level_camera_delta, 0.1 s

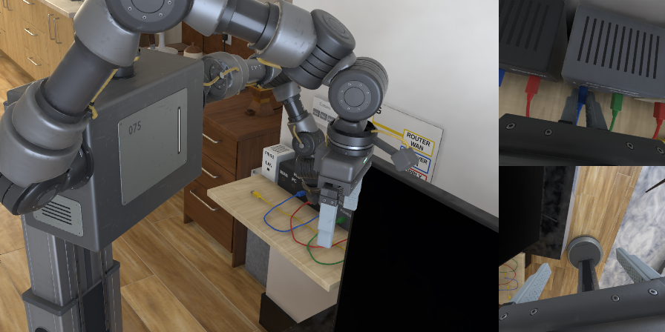R 162 449 715, 0 100 0, -45 0 -89, 110. L 307 930 1537, 39 87 29, 60 0 -80, 14. Base. Camera 1781, 3 46 89, 100 -6 0

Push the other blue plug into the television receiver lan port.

R501500501500500500500 L506500504501500499486 B500500500
